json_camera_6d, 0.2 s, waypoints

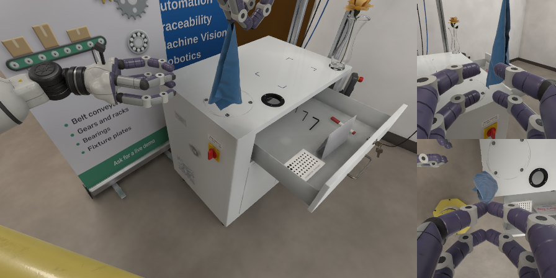R 81 -294 518, 0 70 71, 83 -40 39, 0, tips 30 -9 235, 29 13 235, -29 8 236, -29 -11 235. L -130 -187 700, 98 -5 17, 15 71 -69, 24, tips 29 25 235, 29 -25 235, -29 -25 235, -29 25 235. Camera 1397, 0 -70 -71
{"right": {"position": [0.081, -0.294, 0.518], "rotation": [-0.560, -0.589, 0.582, 0.828, -0.400, 0.392], "gripper": 0.000, "thumb": [0.030, -0.009, 0.235], "index": [0.029, 0.013, 0.235], "middle": [-0.029, 0.008, 0.236], "ring": [-0.029, -0.011, 0.235]}, "left": {"position": [-0.130, -0.187, 0.700], "rotation": [0.082, -0.707, -0.702, 0.153, 0.705, -0.692], "gripper": 0.024, "thumb": [0.029, 0.025, 0.235], "index": [0.029, -0.025, 0.235], "middle": [-0.029, -0.025, 0.235], "ring": [-0.029, 0.025, 0.235]}}

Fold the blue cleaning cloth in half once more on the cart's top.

{"right": {"position": [0.081, -0.295, 0.519], "rotation": [-0.561, -0.589, 0.582, 0.828, -0.400, 0.393], "gripper": 0.000, "thumb": [0.030, 0.008, 0.228], "index": [0.029, -0.010, 0.225], "middle": [-0.029, -0.014, 0.225], "ring": [-0.029, 0.011, 0.225]}, "left": {"position": [-0.130, -0.187, 0.700], "rotation": [0.082, -0.707, -0.702, 0.152, 0.705, -0.692], "gripper": 0.024, "thumb": [0.029, 0.025, 0.235], "index": [0.029, -0.025, 0.235], "middle": [-0.029, -0.025, 0.235], "ring": [-0.029, 0.025, 0.234]}}
